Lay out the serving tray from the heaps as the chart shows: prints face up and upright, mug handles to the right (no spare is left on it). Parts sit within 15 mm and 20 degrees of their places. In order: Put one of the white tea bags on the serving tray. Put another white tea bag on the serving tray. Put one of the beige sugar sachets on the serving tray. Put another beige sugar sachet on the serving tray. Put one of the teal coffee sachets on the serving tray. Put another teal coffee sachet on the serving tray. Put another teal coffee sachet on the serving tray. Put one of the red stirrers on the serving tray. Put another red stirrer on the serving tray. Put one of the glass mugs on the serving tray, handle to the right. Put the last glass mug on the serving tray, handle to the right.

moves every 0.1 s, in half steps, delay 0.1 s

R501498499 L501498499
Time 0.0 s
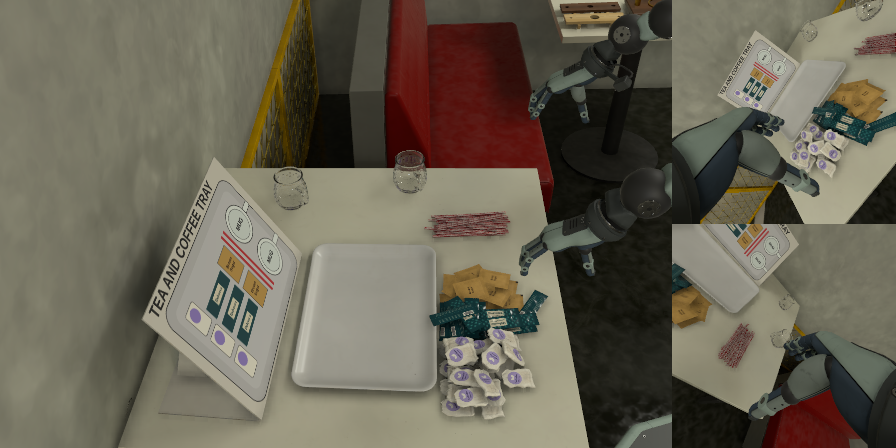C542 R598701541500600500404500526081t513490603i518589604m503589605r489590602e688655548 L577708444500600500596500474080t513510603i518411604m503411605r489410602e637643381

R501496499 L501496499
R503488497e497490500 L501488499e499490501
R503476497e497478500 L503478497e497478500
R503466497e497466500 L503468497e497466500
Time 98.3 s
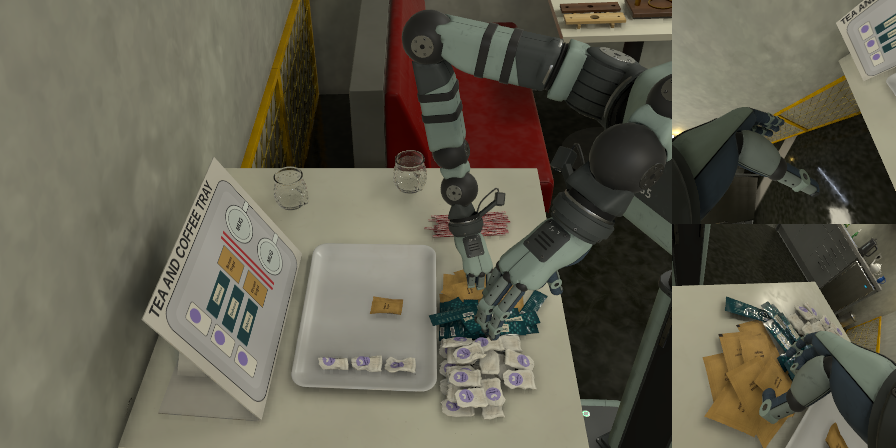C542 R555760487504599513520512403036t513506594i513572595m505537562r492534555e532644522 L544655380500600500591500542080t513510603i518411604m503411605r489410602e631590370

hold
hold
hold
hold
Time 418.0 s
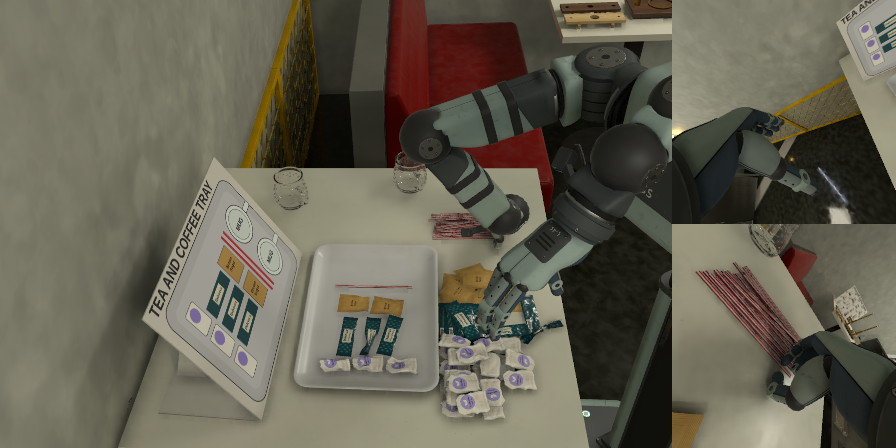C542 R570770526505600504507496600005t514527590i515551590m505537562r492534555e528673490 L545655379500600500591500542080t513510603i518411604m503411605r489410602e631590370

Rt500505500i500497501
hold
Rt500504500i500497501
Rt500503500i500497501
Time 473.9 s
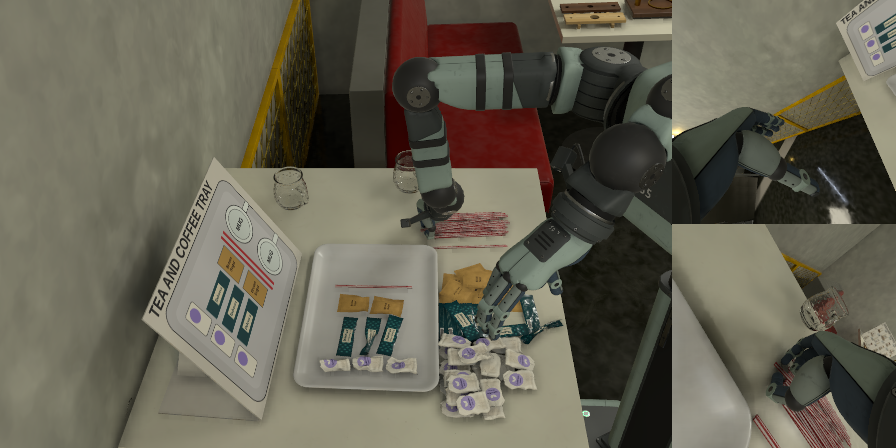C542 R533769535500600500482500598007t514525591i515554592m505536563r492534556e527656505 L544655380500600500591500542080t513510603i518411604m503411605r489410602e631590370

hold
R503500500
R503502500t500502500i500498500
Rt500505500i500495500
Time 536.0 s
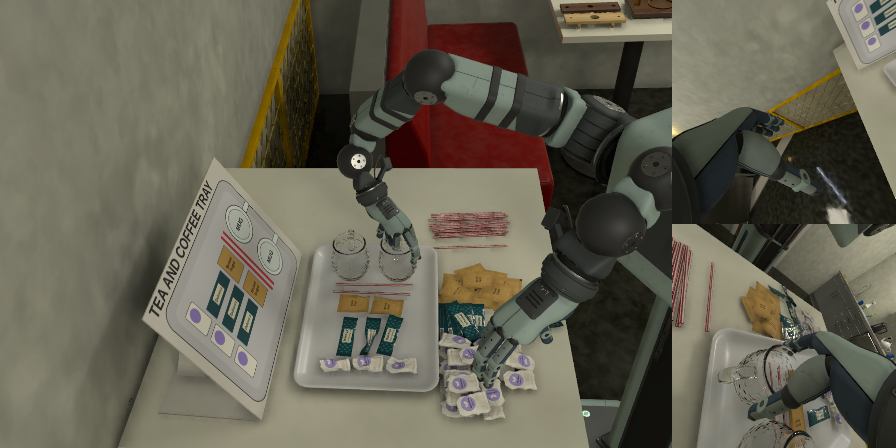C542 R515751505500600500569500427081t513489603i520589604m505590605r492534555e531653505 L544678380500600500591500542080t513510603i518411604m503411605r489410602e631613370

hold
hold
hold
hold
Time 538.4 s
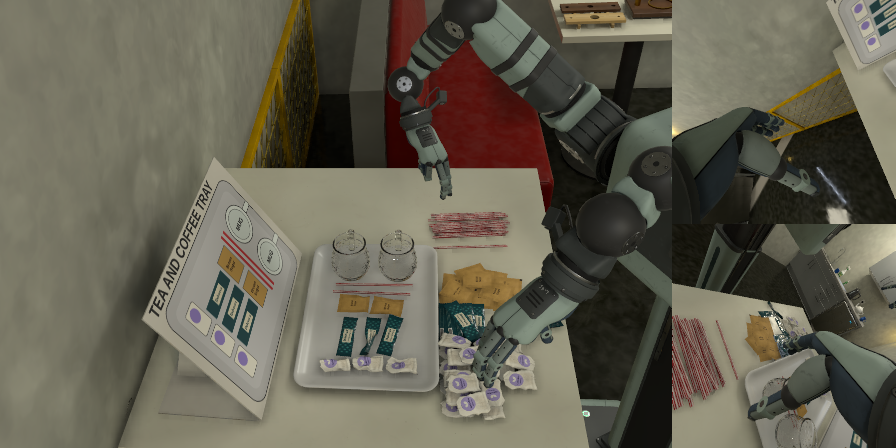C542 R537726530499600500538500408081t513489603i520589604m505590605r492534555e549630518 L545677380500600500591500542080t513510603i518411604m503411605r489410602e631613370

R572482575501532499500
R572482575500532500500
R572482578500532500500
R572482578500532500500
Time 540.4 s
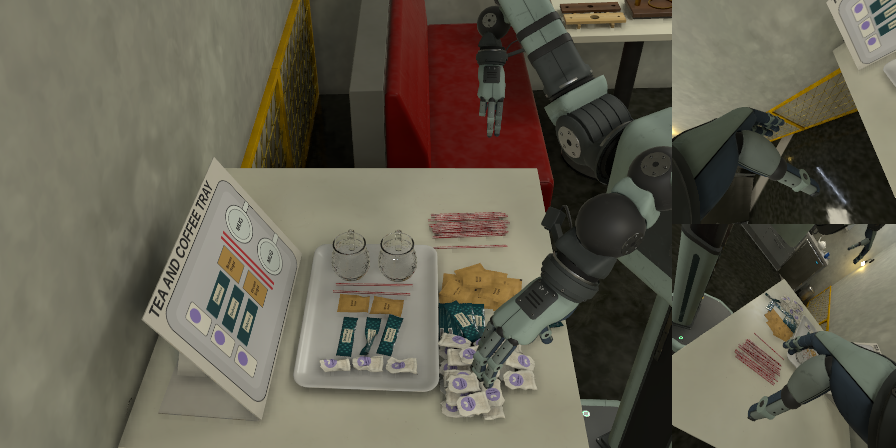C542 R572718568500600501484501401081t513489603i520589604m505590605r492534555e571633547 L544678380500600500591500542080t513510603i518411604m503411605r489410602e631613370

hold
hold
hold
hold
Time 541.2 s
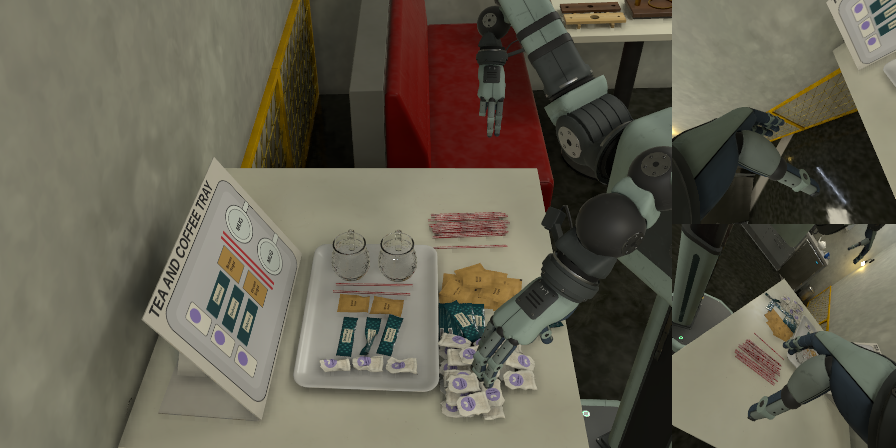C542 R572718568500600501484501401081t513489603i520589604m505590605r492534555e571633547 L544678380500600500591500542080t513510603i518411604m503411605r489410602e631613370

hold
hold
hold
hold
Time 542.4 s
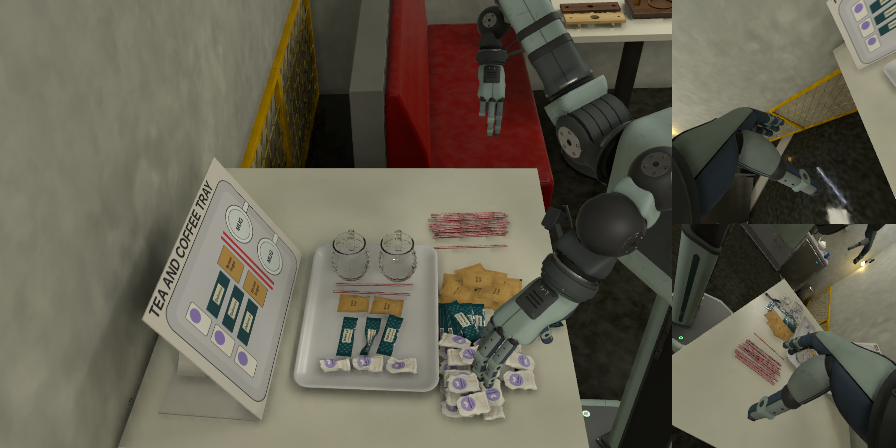C542 R572718568500600501484501401081t513489603i520589604m505590605r492534555e571633547 L544678380500600500591500542080t513510603i518411604m503411605r489410602e631613370

hold
hold
hold
hold
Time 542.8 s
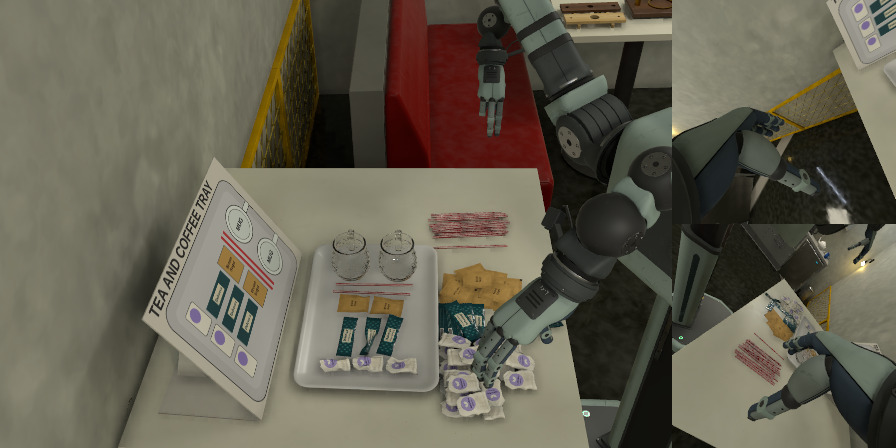C542 R572718568500600501484501401081t513489603i520589604m505590605r492534555e571633547 L544678380500600500591500542080t513510603i518411604m503411605r489410602e631613370

hold
hold
hold
hold
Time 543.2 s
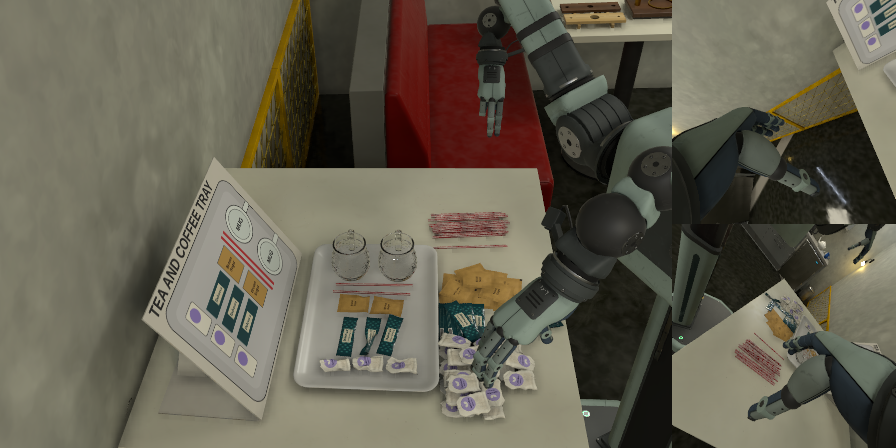C542 R572718568500600501484501401081t513489603i520589604m505590605r492534555e571633547 L544678380500600500591500542080t513510603i518411604m503411605r489410602e631613370

hold
hold
hold
hold
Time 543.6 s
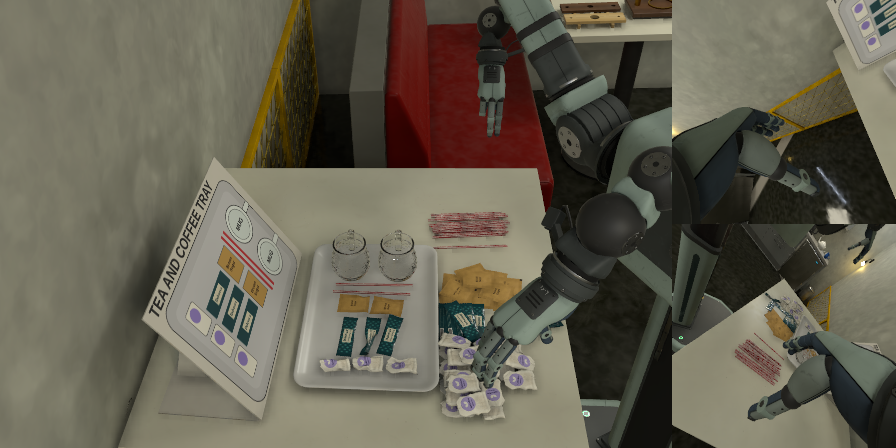C542 R572718568500600501484501401081t513489603i520589604m505590605r492534555e571633547 L544678380500600500591500542080t513510603i518411604m503411605r489410602e631613370

hold
hold
hold
hold
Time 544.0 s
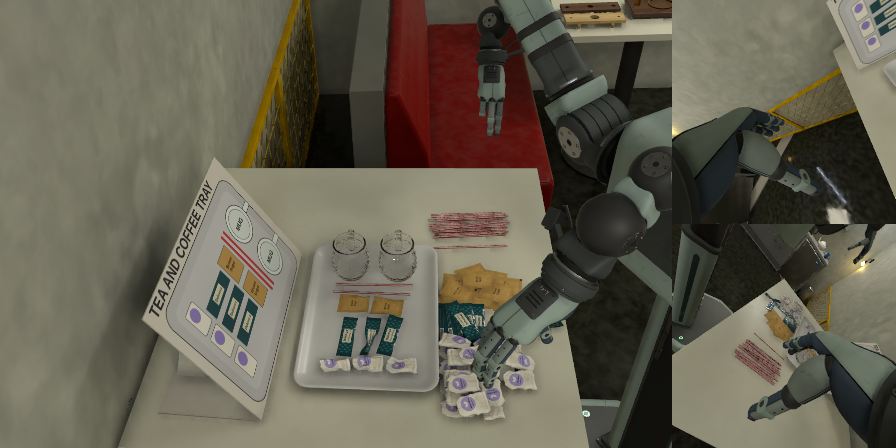C542 R572718568500600501484501401081t513489603i520589604m505590605r492534555e571633547 L544678380500600500591500542080t513510603i518411604m503411605r489410602e631613370

hold
hold
hold
hold
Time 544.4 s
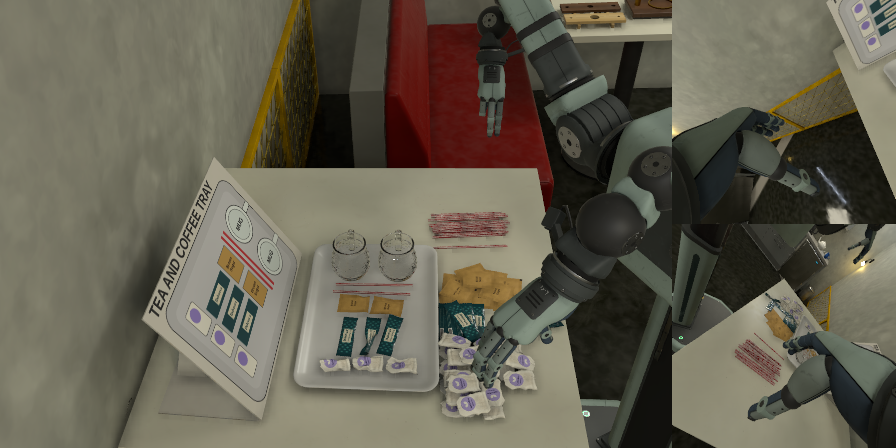C542 R572718568500600501484501401081t513489603i520589604m505590605r492534555e571633547 L544678380500600500591500542080t513510603i518411604m503411605r489410602e631613370

hold
hold
hold
hold
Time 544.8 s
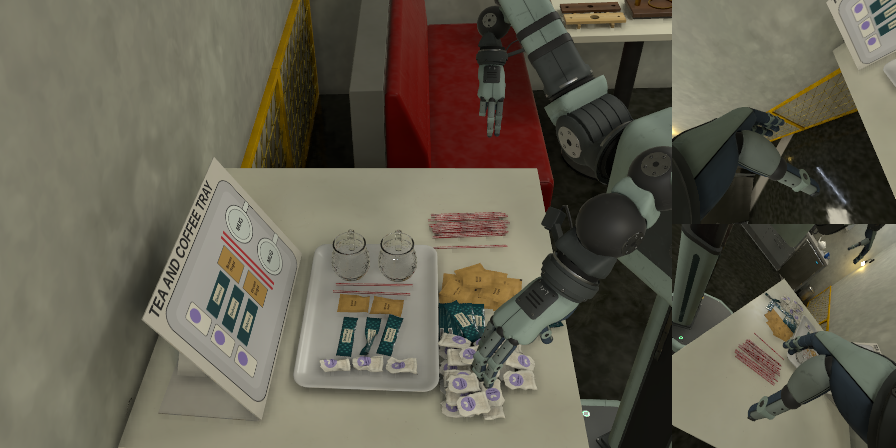C542 R572718568500600501484501401081t513489603i520589604m505590605r492534555e571633547 L544678380500600500591500542080t513510603i518411604m503411605r489410602e631613370

hold
hold
hold
hold
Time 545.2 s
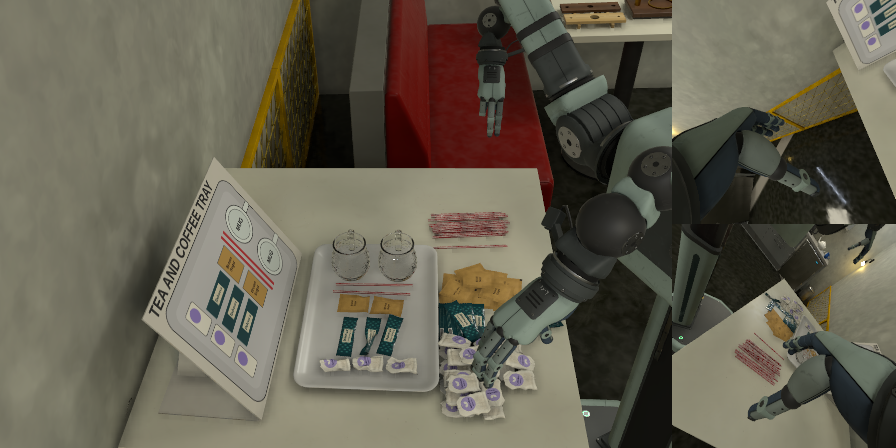C542 R572718568500600501484501401081t513489603i520589604m505590605r492534555e571633547 L544678380500600500591500542080t513510603i518411604m503411605r489410602e631613370

hold
hold
hold
hold
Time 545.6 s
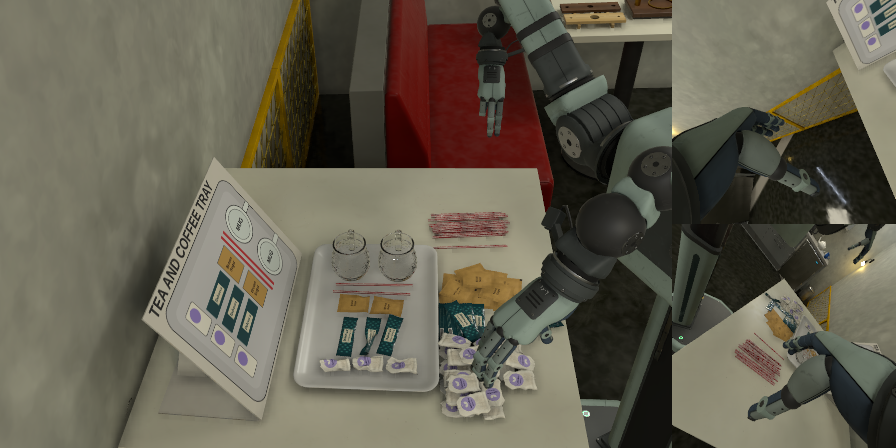C542 R572718568500600501484501401081t513489603i520589604m505590605r492534555e571633547 L544678380500600500591500542080t513510603i518411604m503411605r489410602e631613370

hold
hold
hold
hold
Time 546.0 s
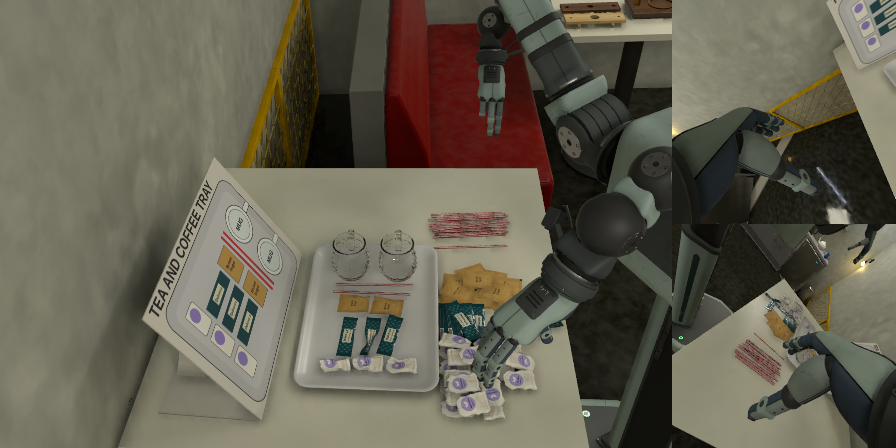C542 R572718568500600501484501401081t513489603i520589604m505590605r492534555e571633547 L544678380500600500591500542080t513510603i518411604m503411605r489410602e631613370

hold
hold
hold
hold
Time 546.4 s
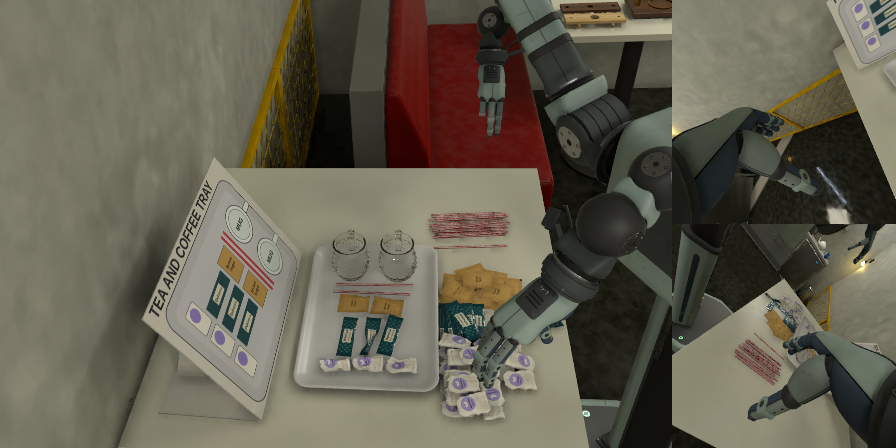C542 R572718568500600501484501401081t513489603i520589604m505590605r492534555e571633547 L544678380500600500591500542080t513510603i518411604m503411605r489410602e631613370

hold
hold
hold
hold
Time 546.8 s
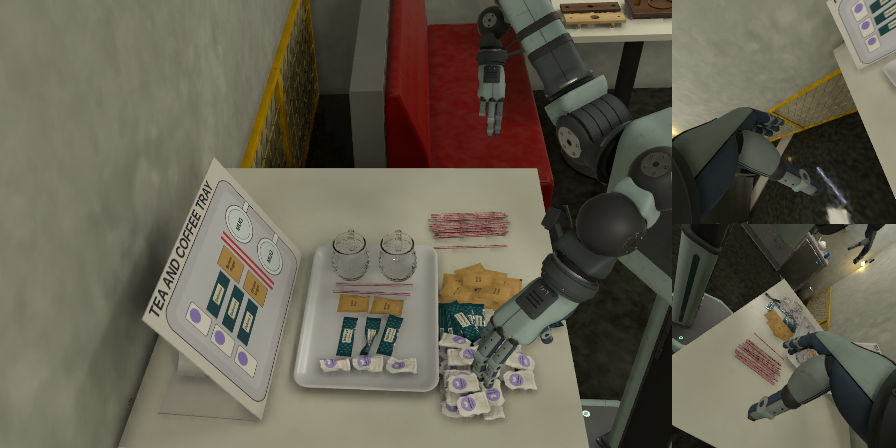C542 R572718568500600501484501401081t513489603i520589604m505590605r492534555e571633547 L544678380500600500591500542080t513510603i518411604m503411605r489410602e631613370

hold
hold
hold
hold
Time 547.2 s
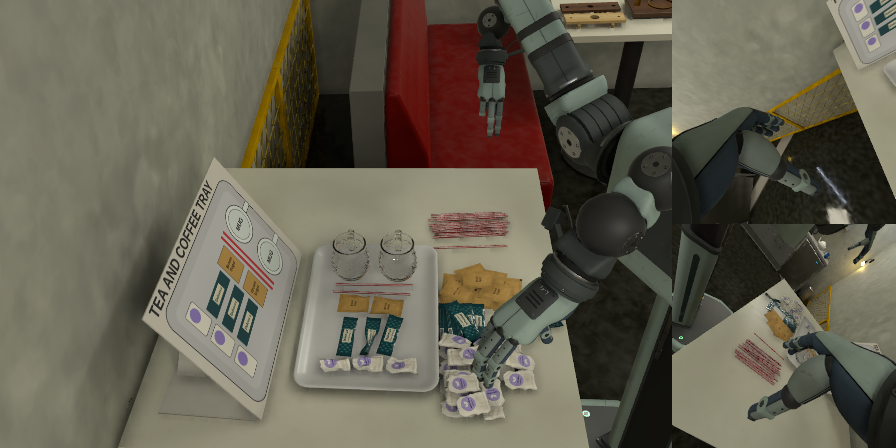C542 R572718568500600501484501401081t513489603i520589604m505590605r492534555e571633547 L544678380500600500591500542080t513510603i518411604m503411605r489410602e631613370

hold
hold
hold
hold
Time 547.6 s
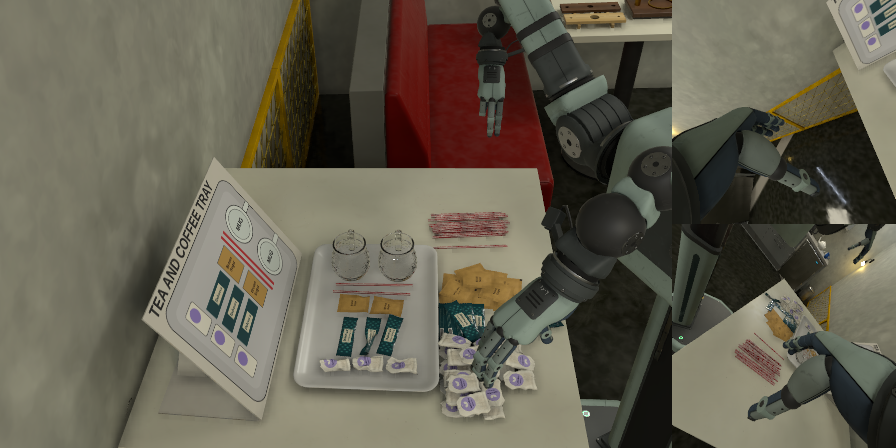C542 R572718568500600501484501401081t513489603i520589604m505590605r492534555e571633547 L544678380500600500591500542080t513510603i518411604m503411605r489410602e631613370

hold
hold
hold
hold
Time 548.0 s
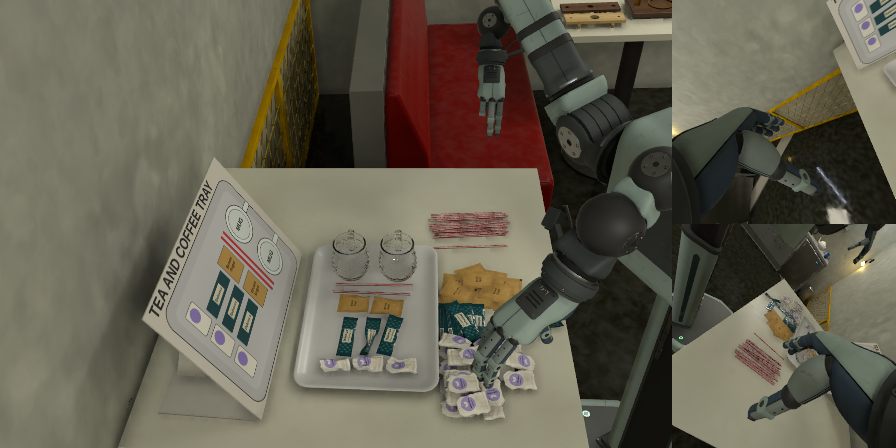C542 R572718568500600501484501401081t513489603i520589604m505590605r492534555e571633547 L544678380500600500591500542080t513510603i518411604m503411605r489410602e631613370

done
